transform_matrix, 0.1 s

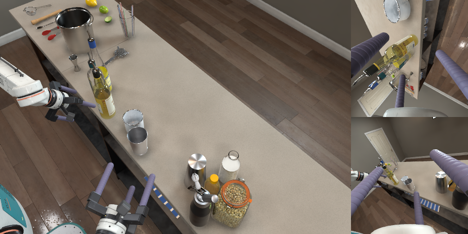R 466 -345 407, 80 59 -7, 56 -71 44, 116. L 519 131 226, 57 11 -82, -80 -15 -58, 116. Camera 332 -697 1159, 38 46 -80, 77 -64 0
right matrix: -0.207 0.558 0.804 0.466 0.390 -0.706 0.591 -0.345 0.897 0.436 -0.071 0.407; gripper: 0.116
left matrix: 0.188 -0.802 0.567 0.519 -0.982 -0.152 0.111 0.131 -0.003 -0.578 -0.816 0.226; gripper: 0.116

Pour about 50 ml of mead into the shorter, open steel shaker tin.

right matrix: -0.209 0.558 0.803 0.466 0.391 -0.705 0.591 -0.345 0.896 0.437 -0.071 0.407
left matrix: 0.170 -0.816 0.552 0.527 -0.973 -0.049 0.226 0.124 -0.158 -0.576 -0.802 0.213
